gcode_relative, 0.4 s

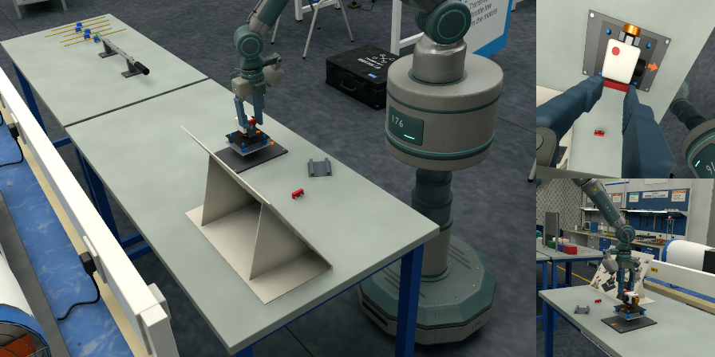R 551 -228 135, 0 -1 -100, -100 1 0, 35. Base. Camera 1262 1043 915, -41 -72 -56, -83 55 -9

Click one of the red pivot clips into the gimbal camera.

G91 G1 X-0.9 Y-0.1 Z0.4 A0.1 B0.1 C0.0 S48.2
